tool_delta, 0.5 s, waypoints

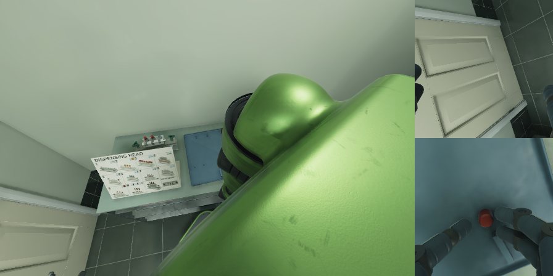R 252 878 443, 5 100 -1, 98 -5 -17, 25, tips 0 -22 146, 12 20 147, -12 20 147. L -572 809 -162, -65 71 28, 65 71 -27, 126, tips 0 75 145, 12 -74 147, -12 -74 147. Base. Head -52 55. Camera 919, 0 82 57, 100 0 0

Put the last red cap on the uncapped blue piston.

R499500517t500500500i500500500m500500500 L500500500 B500500500 E500500
